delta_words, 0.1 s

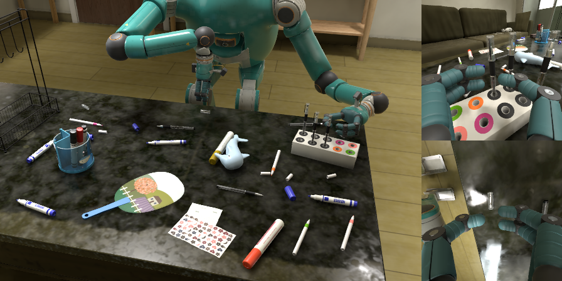R -21 761 1384, 0 100 0, -25 0 -97, 18, tips 0 -18 130, 12 17 131, -12 17 131. L 379 716 1109, -79 5 -61, -60 12 79, 18, tips 0 17 129, 12 -18 130, -12 -18 130. Base. Camera 1277, 0 57 82, 100 0 0

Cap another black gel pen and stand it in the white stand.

R open 1t500500500i500500500m500500500 L right 5 up 22 away 4 tipnear 9 cw 2 tipright 15 close 3t500499500i500501500m500500500
